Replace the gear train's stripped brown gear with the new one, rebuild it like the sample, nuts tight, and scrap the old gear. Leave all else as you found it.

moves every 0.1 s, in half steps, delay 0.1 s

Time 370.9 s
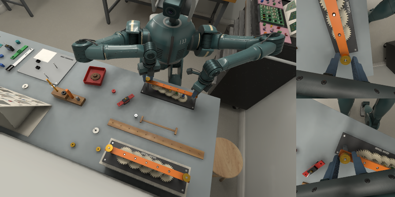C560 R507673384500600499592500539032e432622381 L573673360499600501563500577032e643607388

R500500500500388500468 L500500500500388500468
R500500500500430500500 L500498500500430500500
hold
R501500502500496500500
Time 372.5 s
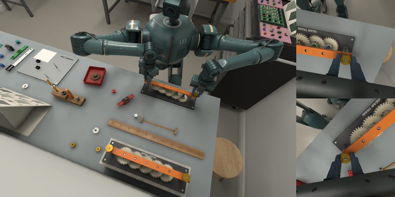C560 R508673383499600500566501425023e432615384 L574673362500600501593500463025e645613386

R503500501500622500500 L500500500500620500500
R503500501500622500500 L500500500500620500500
R503500501500622500500e506468516 L500500500500620500500e501514494
R503500498500622500500 L500500500500620500500
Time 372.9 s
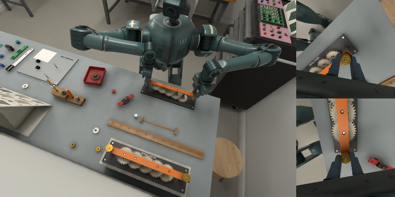C560 R508673383500600501472501404023e432610387 L575673361501600500519500402025e646618384

R503500498500622500500e509466518 L500500500500620500500
R503500498499622498500 L500500500500620500500
R502500499499622498500 L500500500500620500500e501514494
R502500499500622500500 L500500500500620500500
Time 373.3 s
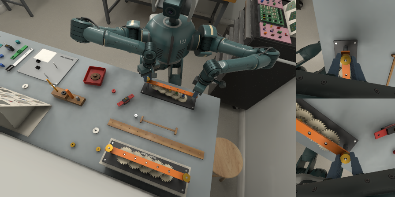C560 R507674382500600501408501461023e434603391 L576673360501600499435500424025e646622382

R502500499498622501500e516460523 L500500500500620500500
R502500499498622501500 L500500500500620500500
R502500499500622500500 L500500500500620500500e499512496
R502500499500622500500 L500500500500620500500
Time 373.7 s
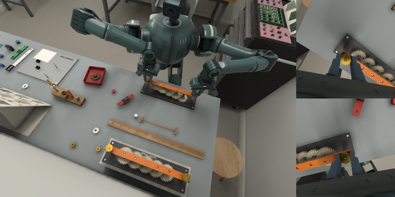C560 R506674382501600500412501548023e437596395 L575673359500600499400500502025e646625381

R502500499500620500500e527456530 L500500500500620500500
R500500500500620500500 L500500500500620500500
R500500500500612500514 L500500500500612500515e499514496
R500500500500572500509 L500500500500572500507
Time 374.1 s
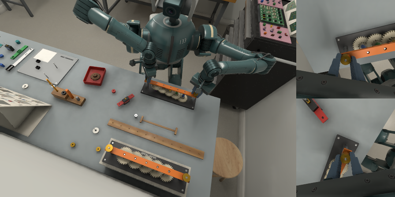C560 R506674383501600500471501596023e442587401 L574673358499600499430500572025e646628380

hold
R499500498500504500500 L500500500500504500500
hold
R500500500
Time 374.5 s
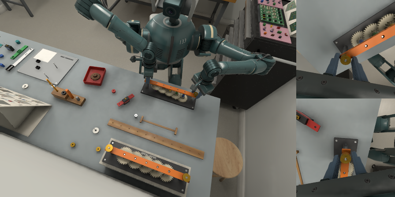C560 R506674383501600499503501600032e444584404 L573673359499600499457500590032e646630380

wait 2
R500500500500450500500 L500500500500450500500
R500500500500400500500 L500500500500400500500e501484504
R500500500500382500500 L500500500500382500500
R501500502498380501500 L500500500501382502500
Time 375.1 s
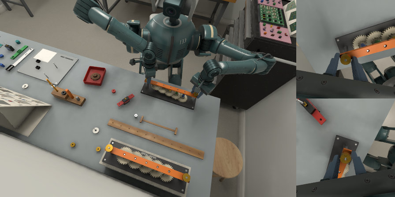C560 R506674383501600500478501598032e441588401 L574673358499600499436500577032e646628380

R501502502498380501500e482536473 L500500500501380502500e500484507
R500502500500380500500 L500500500500380500500
R500500500500380500500 L498500501500380500500
R499500498500380500500e487532480 L500500500500380500500e499482506
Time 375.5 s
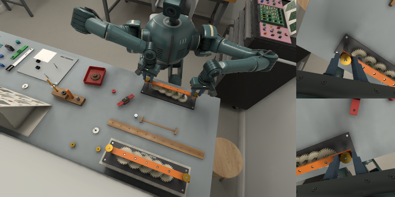C560 R507674382501600500406501534032e437596395 L575673359500600499401500488032e646625381

R499500498500380500500 L500500500500378500500
R500500500500380500500 L500500500500378500500
R502500499500380500500e492530481 L500500500500380500500e500482507
R503500501500380500500 L500500500500380500500
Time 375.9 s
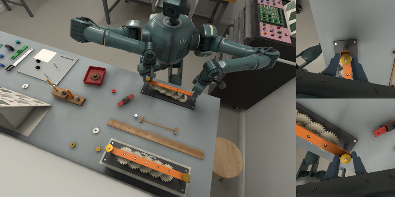C560 R507674382501600500409501458032e434603390 L576673360501600499439500421032e646622382

R501500502500380500500 L500500500500380500500
R498502501500380500500e496528486 L500500500500380500500e498480508
R499502498500380500500 L500500500500380500500
R500500500500382500500 L500498500500382500500
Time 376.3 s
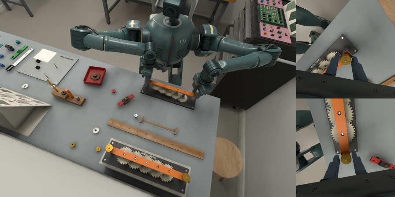C560 R508674383500600501487501401032e433610386 L575673361501600500534500406032e645617384

R502500499500380500500e498524487 L500500500500380500500e496478508
R500500500500380500500 L500500500500380500500
R500498500500380500500 L498500501500380500500
R500500500500380500500e499524488 L500500500500380500500e492478510
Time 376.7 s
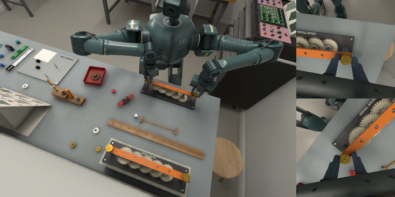C560 R508674383499600500569500427032e432615384 L574673362501600501594500467032e645613385

R500500500500380500500 L499500498499380498500
R498500501500380500500 L500500500499380498500
R500502500500380500500e502524489 L500500500500380500500e493474512
R500502500498388501468 L501500502500386500468
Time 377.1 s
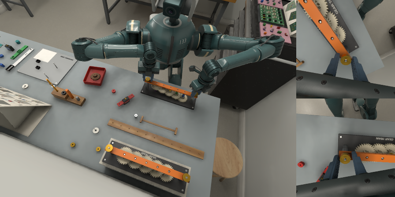C560 R507674384500600500600500508032e432622381 L572673361500600501585499553032e643608387

R501500502498428501500 L500498500500428500500
R500500500
hold
R503500501500508500500 L502500499500508500500
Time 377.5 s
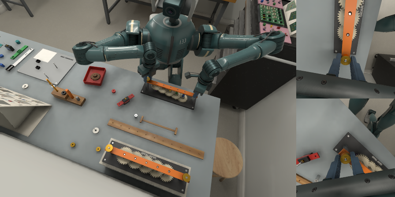C560 R507674384500600499581501558025e432625380 L572673360499600501545499589023e642605389

R502500499502550499500 L502500499500550500500
R502500499502596499500e498476511 L502500499500594500500
R502500499500618500500 L502500499500616500500
R502498499500622500500 L500500500500620500500e507520493
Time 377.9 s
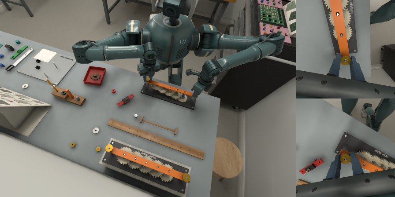C560 R507674384499600499593501537025e432622381 L572673360500600501566499575023e643607387

R502500499500620500500 L502500499500620500500
R502500499500622500500e502470513 L501500497500620500500
R502500499500622500500 L501500497500622500500
R502500499500622500500 L499500498500620500500e504518492
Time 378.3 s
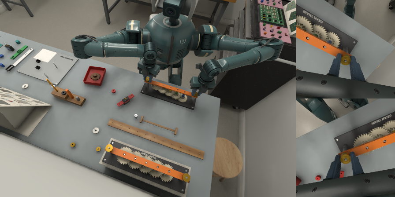C560 R508674384499600500581501442025e432617383 L573673362501600501599499485023e644612386

R502500499500620500500 L499502498500620500500
R503500498500622500500e504468514 L499502498500622500500
R503500498500622500500 L499502498500620500500
R503500498500622500500 L497502499500620500500e500516493
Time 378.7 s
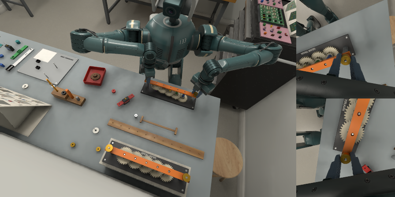C560 R508674383499600501506501400025e432611386 L575673361501600500550499414023e645617384

R502500499500622500500 L497502499500620500500
R502500499499622498500e508466519 L497502499500620500500
R502500499499620498500 L497502499500622500500
R503500501500620500500 L496502501502622499500e500514493
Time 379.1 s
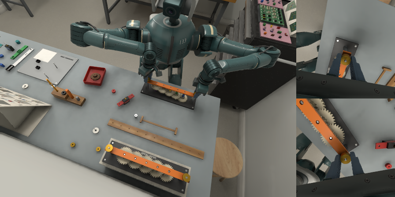C560 R507674382500600501425501434025e433605389 L576673360501600499465499406023e646621383

R503498501500622500500e514462522 L498502501502620499500
R503498501500622500500 L498502501500620500500
R502498499500620500500 L498502501500620500500
R502498499500620500500e519462526 L499502503500620500500e498514494
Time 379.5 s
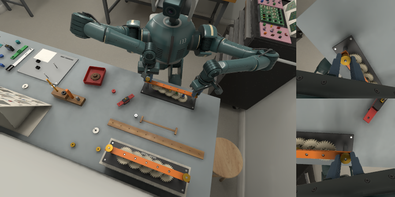C560 R507674382501600501401501517025e436598393 L575673359500600498405499469023e646624381

R502500499500622500500 L499502503500622500500
R503500501500620500500 L499502503502622499500
R503500501500620500500 L499502503502620499500e498514494
R503500501500612500515 L499502503500612500515
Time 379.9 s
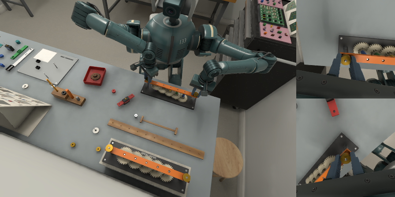C560 R506674383501600500451501587025e439590399 L574673358499600499417500555023e646628380

R502498499500572500507e525472524 L499502503500570500509
R502498499 L501502502500526500500
R500500500500504500500
hold
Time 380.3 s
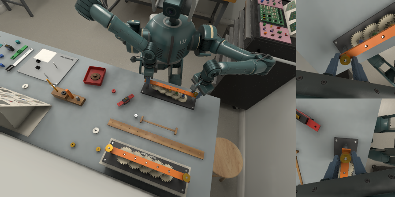C560 R506674383501600499503501600032e444584404 L573674359498600500457500590032e646630380

L500500500
hold
hold
R500500500500450500500 L500498500500450500500
R501500502500400500500 L500498500500402500500e502482506
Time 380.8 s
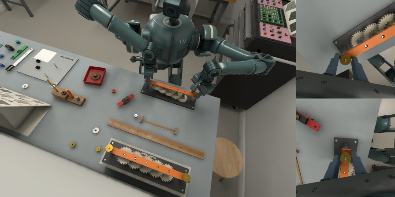C560 R506674383501600499503501600032e444584403 L573674359498600500456500590032e646630380

R500502500500382500500 L499500498500382500500
R500500500500382500500 L500500500500380500500
R500500500500380500500 L500500500500380500500e501484504
R499500498500380500500 L500500500500382500500
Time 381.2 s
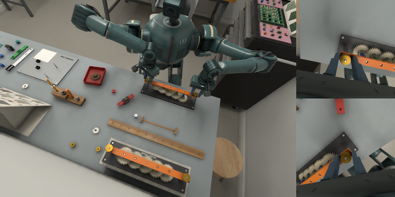C560 R507674382501600500423501563032e438593397 L575673359500600499402500521032e646627381

R499502498498380501500e488530479 L500500500501380502500
R500502500500380500500 L500500500501380502500e500482507
R499500503500380500500 L500500500500380500500
R498500501500380500500 L500498500500380500500
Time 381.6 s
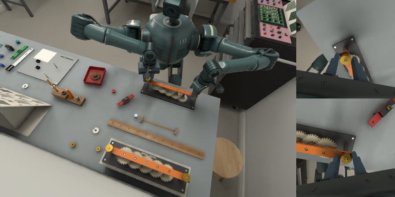C560 R507674382501600501402501479032e435600392 L576673360500600499422499437032e646623382

R500500500500380500500e492530484 L500500500500380500500e500482507
R502500499500382500500 L500500500500380500500
R500500500500380500500 L500500500500380500500
R500500500500380500500e494526484 L500500500500380500500e498480508
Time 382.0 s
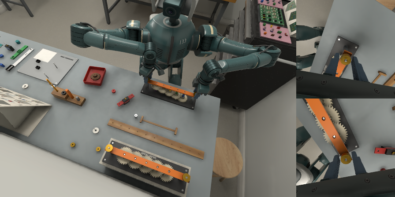C560 R508674382500600501445501417032e433607388 L575673361501600499489500401032e646619383

R500500500500380500500 L500500500500380500500
R501500502500380500500 L500498500500382500500
R500500500500380500500e498526487 L500500500500380500500e496480508
R500500500500380500500 L500500500500380500500
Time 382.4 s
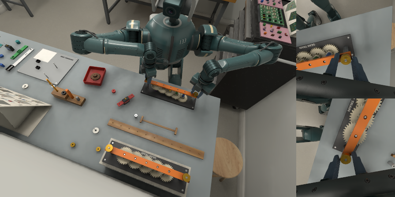C560 R508674383500600500541500409032e432613385 L574673361501600501578500437032e645616384

R500500500500380500500e499524488 L500500500500380500500
R502500499500380500500 L500500500500380500500
R502500499500380500500e502522489 L500500500500380500500e492474510
R500502500500380500500 L500500500500380500500
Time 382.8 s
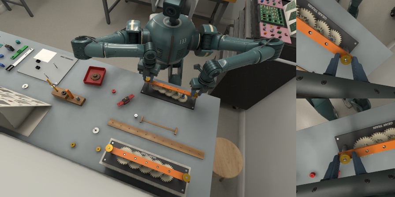C560 R508674384500600500597500474032e432619382 L573673361500600501598500521032e644611386

R500500500500380500500 L500500500500380500500
R500500500500380500500e505524489 L500500500500380500500
R500500500498380501500 L500500500500380500500e489470512
R500500500498388501468 L500500500500390500468
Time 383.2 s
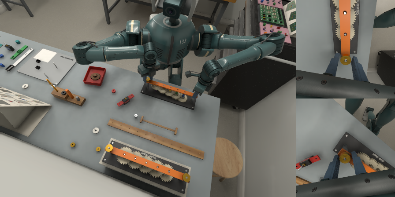C560 R507674384500600499581500559032e432624380 L573673360499600501545500589032e643606388

R498500501500430500500 L500500500500430500500
R500500500501474502500
R501500502 L500500500500496500500
R501500502500508500500 L500500500500508500500
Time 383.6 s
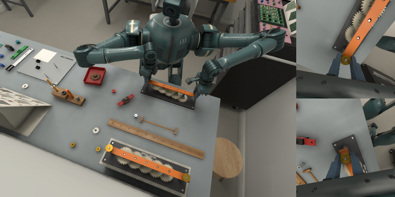C560 R506674383500600499548501588025e433627378 L573673359499600500504500600024e641602390

R501500502500550500500 L500500500500550500500
R501500502500596500500e497476509 L500500500500594500500
R501500502500618500500 L500500500500616500500
R501502502500622500500 L500500500500620500500e508522490
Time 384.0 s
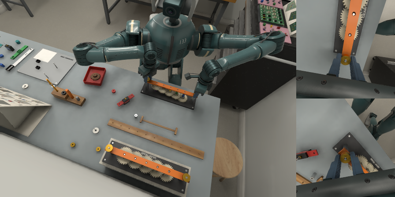C560 R507674383499600499582501557025e433625379 L572673360499600501549500587023e642605389

R501502502500622500500 L500500500500620500500
R503502501500624500500e501470512 L502500499500620500500
R503502501500624500500 L500500500500620500500
R503502501500624500500 L500500500500622500500e504520492
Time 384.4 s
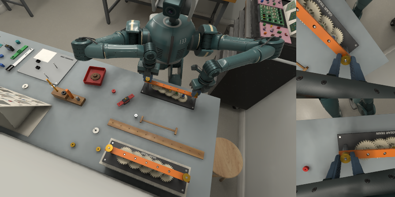C560 R507674383499600500596501472025e432620381 L573673361500600501599500517023e644610386

R503502501499622498500 L500500500500620500500
R504502499499622498500e504470514 L499500498500620500500
R504502499500624500500 L499500498500622500500
R504502499499622498500 L497500499500620500500e502516492
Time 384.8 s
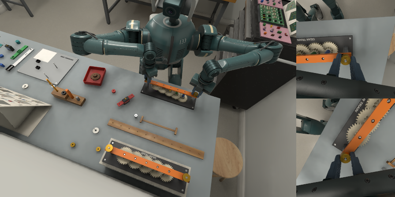C560 R507674383499600501538501408025e432615384 L574674362501600501575500434023e645615385

R504502499499622498500 L497500499500620500500
R504502499499622498500e507470514 L497500499500620500500
R506502498499624498500 L497500499500622500500
R506502498499624498500e511464517 L497500499501620502500e501514497
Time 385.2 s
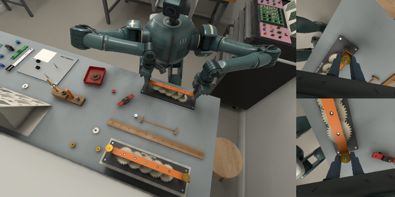C560 R507674382500600501452501412025e433609387 L576674361502600499495500400023e646619383

R504502499497624499500 L498500501501620502500
R503502498498624501500 L498500501501622502500
R503502498500622500500e515464519 L498500501500622500500e501514494
R503500498500622500500 L498500501500620500500
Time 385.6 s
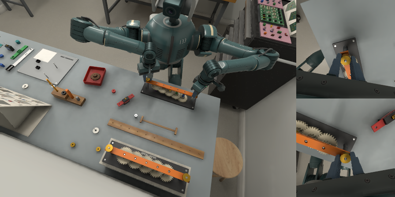C560 R507674382500600501402501482025e434602391 L576674359501600499419500441023e646623382

R503500498498624501500 L498500501500620500500
R502500499498626501500 L499500503503620501500e499514496
R502500499499626498500 L499500503502622499500
R502500499499616498500e522460529 L498500501500616500500
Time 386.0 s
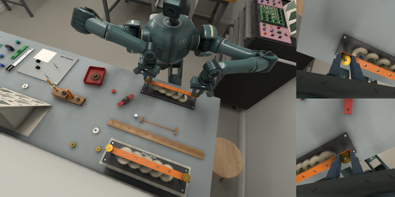C560 R506674383500600500425501566024e437595395 L575674358499600499403500524023e646626381

R502500499500574500500 L500500500500576500500
R500500500500530500500
R500500500 L500500500500508500500
hold
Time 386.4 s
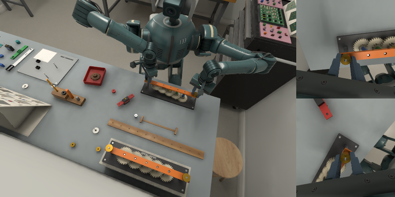C560 R506674383501600499458501591024e440589399 L574674358499600499422500562024e646628380

R500500500500504500522 L498500501500504500522
hold
L500500500
hold
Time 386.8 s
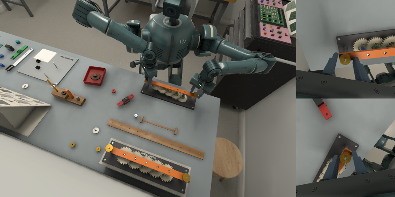C560 R506674383501600499459501591039e440589399 L574674359499600499423500564044e646628380

hold
hold
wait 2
R500466500500490500500 L498468501500488500500
R498432501500474500500 L501434502500472500500
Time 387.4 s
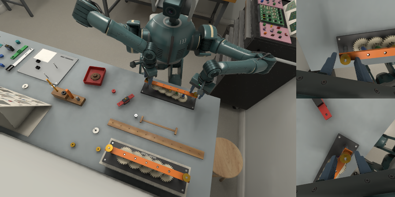C560 R506673383500600500459501591046e440589399 L574673359499600500423499563046e646628380

R487420506500440500500 L513420498500440500500e502456518
R471426510500412500500 L531426492500412500500e512458528
R455448515500406500500 L547446483500408500500e522474533
R449472517501420502500 L551472483500424500500e525492531
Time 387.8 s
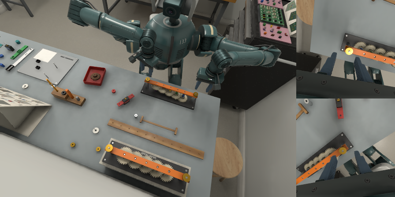C560 R504659384501600499427501568046e433592404 L578658358499600499404499527046e647620384

R466490511501452502500 L534490489500454500500
R488498503
L502500499
hold
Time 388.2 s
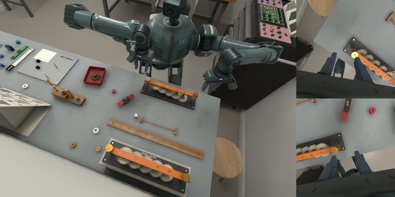C560 R497655386501600500407501536046e425599407 L585655356499600498400499490046e650619388

hold
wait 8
L499500498
hold
hold
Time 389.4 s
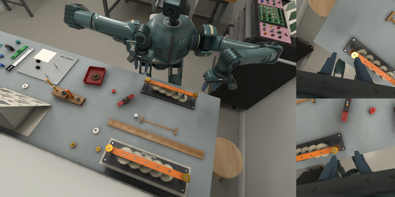C560 R497655386501600500407501537046e425599407 L585655356500600498400499491046e650619388

hold
hold
hold
hold
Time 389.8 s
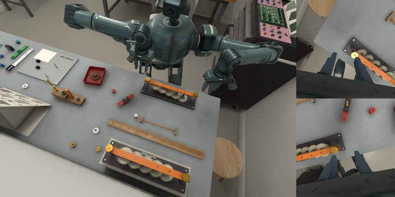C560 R497655386501600500407501537046e425599407 L585655356500600498400499491046e650619388

hold
hold
hold
hold
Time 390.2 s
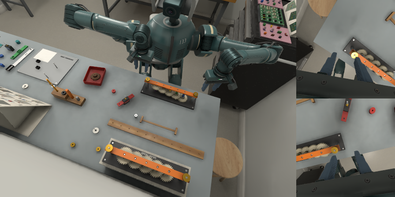C560 R497655386501600500407501537046e425599407 L585655356500600499400499491046e650619388

done
